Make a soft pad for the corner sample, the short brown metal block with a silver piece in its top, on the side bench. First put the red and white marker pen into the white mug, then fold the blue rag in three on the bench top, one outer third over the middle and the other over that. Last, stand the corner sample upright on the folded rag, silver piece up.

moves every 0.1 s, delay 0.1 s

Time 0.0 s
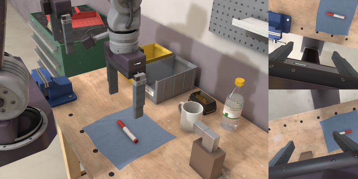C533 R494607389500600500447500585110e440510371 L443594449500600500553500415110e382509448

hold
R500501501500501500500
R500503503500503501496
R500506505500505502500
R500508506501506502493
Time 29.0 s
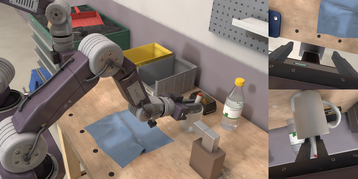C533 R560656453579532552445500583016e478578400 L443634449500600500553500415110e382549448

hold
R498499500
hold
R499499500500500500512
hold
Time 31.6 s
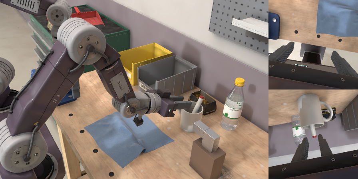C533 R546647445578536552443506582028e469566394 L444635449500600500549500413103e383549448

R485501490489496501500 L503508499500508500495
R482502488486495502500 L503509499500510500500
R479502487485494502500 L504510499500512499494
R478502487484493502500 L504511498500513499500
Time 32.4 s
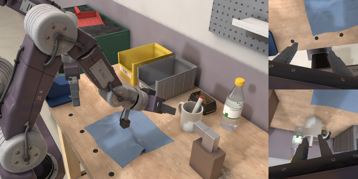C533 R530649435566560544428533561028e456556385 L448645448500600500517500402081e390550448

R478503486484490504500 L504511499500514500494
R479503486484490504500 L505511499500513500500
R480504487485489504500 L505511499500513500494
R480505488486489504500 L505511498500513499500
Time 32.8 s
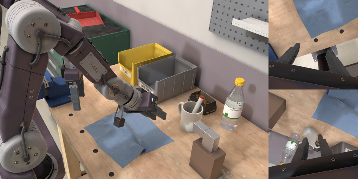C533 R521651429556573538419541541028e449553380 L450650448500600500497500400069e394551448

R482505487485489504500 L505511499500514499495
R481505488486488505500 L504511499500514500500
R481505489487488505500 L505512500500513500494
R481507490487487505500 L505512500500513499500
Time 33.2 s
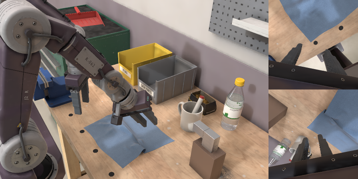C533 R513653423546584530411542517028e445551378 L452655447499600500476500403058e399552447

R482509490487486506500 L504511500500513499494
R482510489488486506500 L504511500500513500500
R483510488489487507500 L504511500500513500495
R483512488489487507500 L505512499500514499500
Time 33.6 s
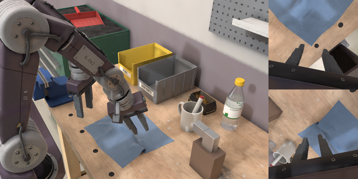C533 R505657419533592522407535491028e444551377 L455660447499600500457500409047e404553447

R483513489489486507500 L505512499500514499494
R483514489490486507500 L505511500500513500500
R483515490491486507500 L505510500500513500495
R484515490491486507500 L505510500500513500500
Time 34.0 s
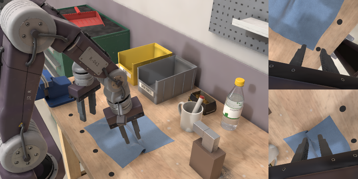C533 R498663414519597513408523467028e447552379 L457665447500600500440500420036e409555447

R485514491492487508500 L504511499500512499496
R487512492494488507500 L503510499500511499500
R489511494495490506500 L502508499500509500500
R490509495495492505500 L503506499500507500500
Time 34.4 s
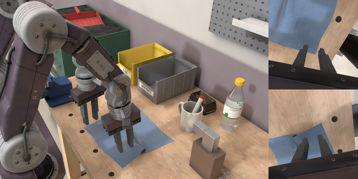C533 R492669410507600505415509448028e451554382 L459670447500600500427500432032e413557447

R492507495496493504500 L502506499500506500496
R495506496498495503500 L501504499500505499500
R496504497499496502500 L500502499500504499500
L500501500
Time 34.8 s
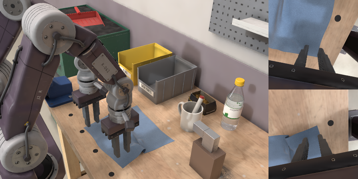C533 R490673408501600501420501440028e454556385 L460672446500600500421500439028e416559447

hold
L499499500
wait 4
L498499500
hold
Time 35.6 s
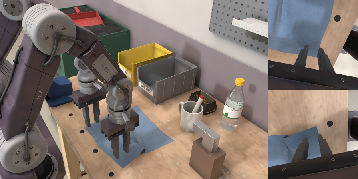C533 R489673408501600501420501439028e455556385 L460673446500600500420500439028e416559447

hold
hold
R499502500 L499502500
R500505500 L499504500
R500507501 L499507500
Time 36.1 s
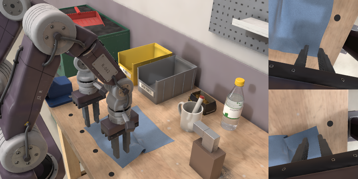C533 R489673408501600501420501439028e455556385 L460673446500600500420500439028e416559447

R500508500 L499508500
R499509500 L499509500
R499509500500500500500 L499509500
R499509500 L499509500
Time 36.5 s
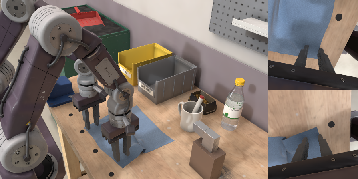C533 R489677408501600501420501439028e458557387 L460677446500600500420500439028e418560447

R500508501 L499509500
R500507501 L498507500
R500505500 L498505500
R499502500
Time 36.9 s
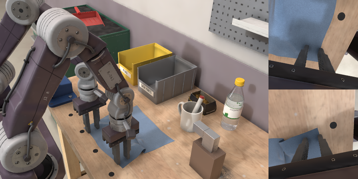C533 R490681408500600500420500439028e461559389 L460681446500600500420500439028e421562447

hold
hold
hold
R499502500 L500501500
R499502500500500500494 L500502500500500500495
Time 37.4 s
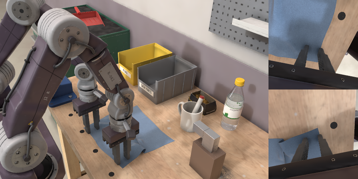C533 R490681408500600500420501439028e461559389 L459681446500600500420500439028e421562447

hold
L500502501
R500502500500500500497 L500502502500500500497
L501502502500500500496
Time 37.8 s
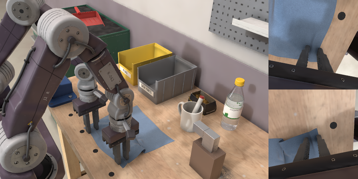C533 R489681408500600500421500439019e461560389 L459681446500600500420500439020e421562447

R500502500500500500495 L501502502500500500495
hold
L502502501
R500502501500500500497 L502502501500500500496
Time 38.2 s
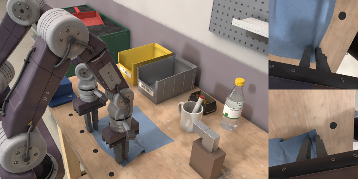C533 R489681408500600500421500439014e461560389 L460681447500600500420500440015e422562447

R500502501500500500497 L501501502
R500502500500500500497 L501501502500500500497
L502501501
hold
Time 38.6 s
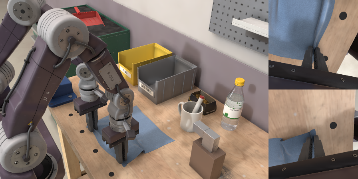C533 R489681408500600500421500439008e461560389 L460681447500600500420499440008e422562447

hold
R500502500500500500497 L501501501500500500497
hold
R500502500500500500497
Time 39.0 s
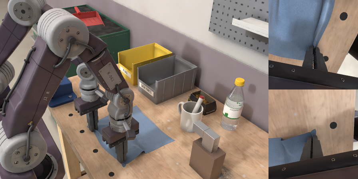C533 R489681408500600500421500439002e461560389 L460681447500600500420499440005e422563447

L501501500
L501501501500500499497
L501501501
hold
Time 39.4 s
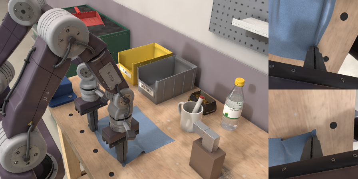C533 R489681408500600500421500439002e461560389 L461681447500600500420500440002e422563447

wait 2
R500501500 L500500500
R499499500 L500498500
R498497500 L499496500
R497494499 L499494500
R496494498500501500500 L498495500
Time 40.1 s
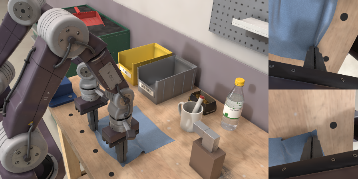C533 R489681408500600500421500439002e460559389 L461680447500600500420500440002e421562447

R495496497500502500500 L498496499501501500500
R495498497500502500500 L498497499501502500500
R495498497500502500500 L498497499500502500500
R494498496500502500500 L497498498500502500500
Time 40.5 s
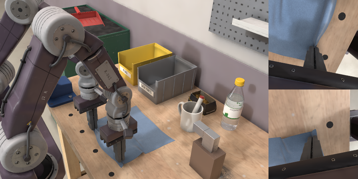C533 R488679407500600500419500441002e459558387 L460679447500600500419500441002e420561447

R493498495500502500500 L497499498500502500500
R493498496 L497499499500502500500
R495499497500501500500 L498499499
L498500499500501500500
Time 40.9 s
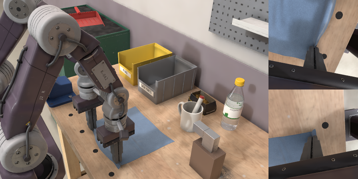C533 R485679406500600501418500443002e457557386 L460678446500600500418500443002e419561447

L499500500
hold
hold
R499498501499500500500 L499497500499500501500
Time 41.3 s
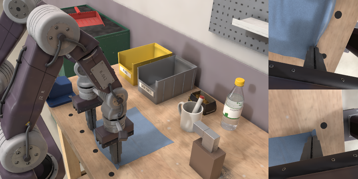C533 R485679405500600501418500443002e457557386 L459678446500600500417500444002e419561447

R500496501499500501500 L499495501
R501493501498500502500 L500493501498500502500
R502491501498500503500 L502492502498500503500
R504490503497500504500 L503490503497500504500
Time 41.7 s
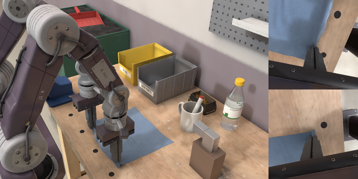C533 R485677406498600499418498443002e456557386 L459676446498600499417498444002e419560447

R505489504497500505500 L505489504497500505500
R506489505497500505500 L506490505497500505500
R507490506497500505500 L507491506497500505500
R508492506496500505500 L508491507497500505500
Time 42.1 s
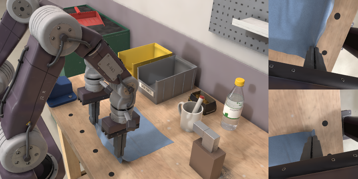C533 R488673407492600495418490444002e458557387 L462672448491599494418490444002e421562450

R508493506496500505500 L509493507497500505500
R509494507497501504500 L509495507496500505500
R510495508497501504500 L509496507496500504500
R510497508497500505500 L510497508497500504500
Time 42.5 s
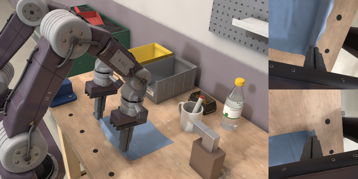C533 R492670410484598490419481445002e462561390 L466669451484598489419480445002e425565453

R511499507497499505500 L510498508497500505500
R510501506497500505500 L510500508497500505500
R509502506497500504500 L510502507497500504500
R507503506497500504500 L509503506497500504500
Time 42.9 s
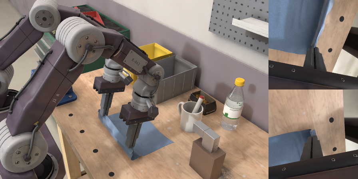C533 R497669413477596485421472446002e469567394 L471668455477596484421472446002e432572456

R506503505497500503500 L506503505498500503500
R504502503498500502500 L504502503498500502500
R503501502499500501500 L502502502499500502500
L500501501
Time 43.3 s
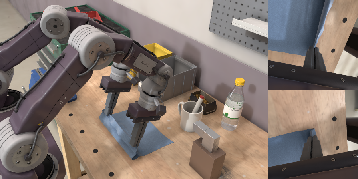C533 R500670415472594481422466447002e474572398 L474670457472594481422466447002e437578459

L499500500500500500500
R499499500500500500500
hold
hold
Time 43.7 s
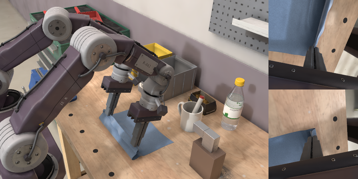C533 R500671416472594481422466447002e474573398 L475670457471594480423465447002e438579459

R501501501499500501500 L501501502
R503502502 L503502503499500501500
R504504504499500502500 L505504504498500502500
R506505505498500503500 L505506505498500503500
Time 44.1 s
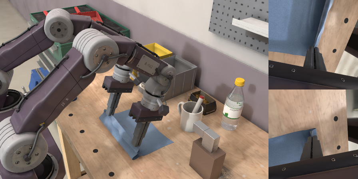C533 R501671417470593480423464447002e476575399 L476671458470593479423464448002e439581460

R505507504498500503500 L504507505498500503500
R504508503498500502500 L504507504499500502500
R504509503 L504508504499500501500
R504509503 L503509504
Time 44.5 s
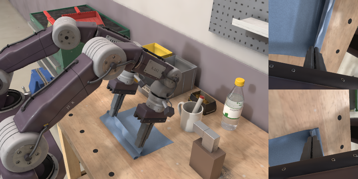C533 R504675418466591477425459449002e480581402 L478674460466591477425459448002e443588462

R503507503 L502508503
R502505502501500500514 L501506502501500499514
R501501501502500498500 L500502501502500498513
R500498500502500496528 L499498501502500497528
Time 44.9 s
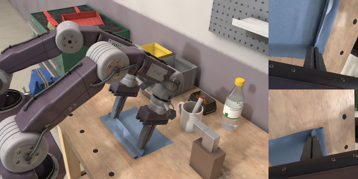C533 R506678420467592478424460448002e482585403 L480678461467592477424460448013e444592463

R499497500502500496500 L499496500502500496500
R499497500502500496514 L499497500503500496523
R500497500503500496500 L500498500503500496500
R500498500503500496500 L501497500503500496500
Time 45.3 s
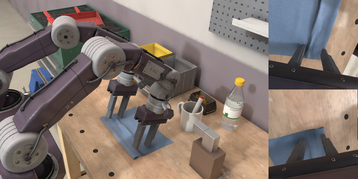C533 R506677420472594481422466447044e480581402 L480677461472594481422466447045e442587462

hold
hold
hold
R500499500501500498500 L500500500501500498500
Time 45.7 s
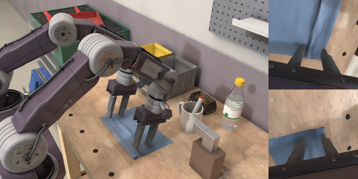C533 R506677420475595483421469446044e478578401 L480676461474595483421469446045e441585461

R500499499503500496500 L500500500503500496500
R500500498504501494500 L500500500504501494500
R501500498505501492500 L501500501505501492500
R501500499506500491500 L501501501506501491500
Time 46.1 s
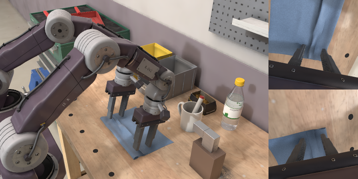C533 R507677419481597487419477446044e476575399 L481677462481597487419477446045e439581459

R501501499506500491500 L501501501506501491500
R501503499506501491500 L502502501506501491500
R501504500505501492500 L502503502505500491500
R501504500504500493500 L501504501504500493500
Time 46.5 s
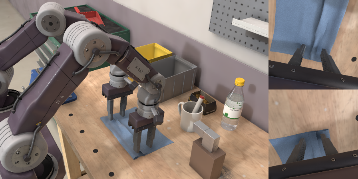C533 R508678419494600496417493445044e472569395 L482678462494600496417493445045e435575457

R501505500503500495500 L501504501503500495500
R502503501502500497500 L502503502502500497500
R504501503 L503502503501500499500
R505500504 L504501503
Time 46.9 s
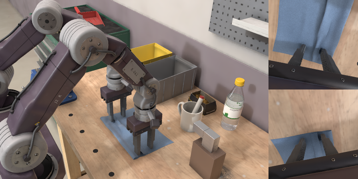C533 R509680419500600500416500445044e470567394 L483680463500600500416500445045e433572455

R505499504 L504500503
R505498503 L503498503
R505497503 L503497502
R505497503 L504497502
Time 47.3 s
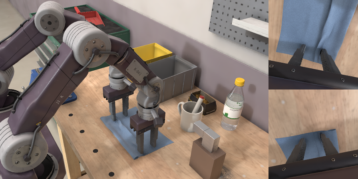C533 R511680421500600500417500445044e471569395 L485680464500600500416500445045e434574456

R505497504 L505498503
R505497504 L504498503
R504498504 L504498503
R505498504 L504498503
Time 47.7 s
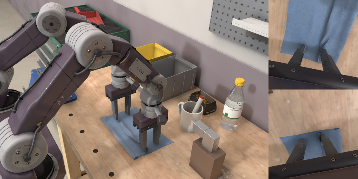C533 R514679423500600500417500445044e472570396 L487679465500600500416500445045e435575457

R505498503 L505499503
R505499503 L505500503
R505500503 L505500503
R505500503 L504499503
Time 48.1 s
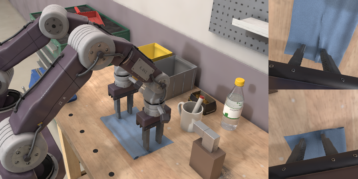C533 R517679424500600500417500445044e474571396 L490679467500600500416500445045e436577457

R504500502 L504499503
R502499502
hold
R499499500
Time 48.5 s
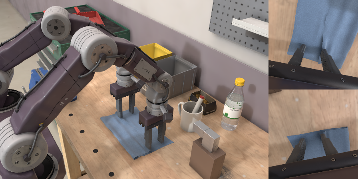C533 R518679425500600500416500445044e475573397 L491679468500600500416500445045e437578458

hold
hold
R500499501 L500500501
R501499502 L501499502
R503499503 L503499503
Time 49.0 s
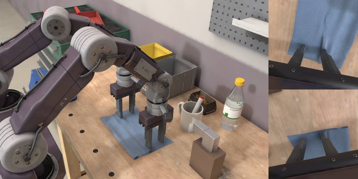C533 R519679425500600500416500445044e475573397 L492679468500600500416500445045e437578458

R504498504 L505498503500500500497
R505498505 L507497505
R506498506500500500494 L507497506
R506498507 L508498506500501500496
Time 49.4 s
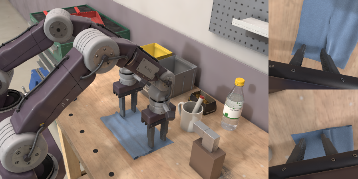C533 R521679427500600500416500445044e476574398 L494678470500600500416500445042e439580459

R506498508500499500492 L509498506500502500492
R506498509500499500496 L509498506
R505498509500499500493 L508497506501501499495
R504498508 L506498506
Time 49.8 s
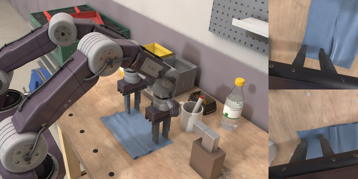C533 R524678431500600500417500444029e478577400 L498678472499600500415499447029e441584460

R503498506 L505499504500501500500
R503501504 L504501503500501500500
R502504502 L502503502
R501506500 L501506501
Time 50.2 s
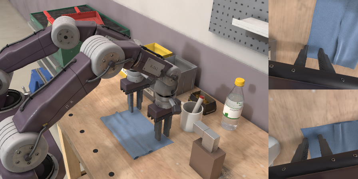C533 R526679433500600500417500444029e479580402 L501678474500600500415500448029e442587461

R501506500 L500508500
R500506500 L500507500
R499505500 L500505500
R499502500
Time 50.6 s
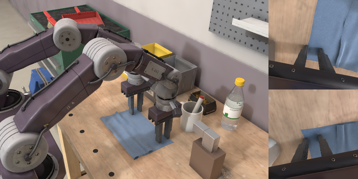C533 R527681434500600500417500444028e480582402 L501681474500600500415500448029e443589461

R499502500500500500497
hold
hold
R499502500500500500509
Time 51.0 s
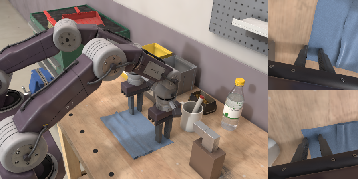C533 R527681434500600500417500444026e480582402 L502681474500600500415500448029e444590461

hold
hold
hold
R498502500500500500495 L498501500500500500494
R497502499 L498501499
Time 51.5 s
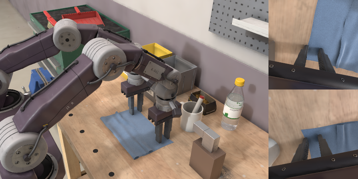C533 R527681434500600500417500444027e480582402 L501681474500600500415500448029e444590461

R497501499500500500496 L497501499500500500492
R497501499500500500492 L497501499500500500492
R497501499 L497501498
R497501499500500500497 L497501498500500500496
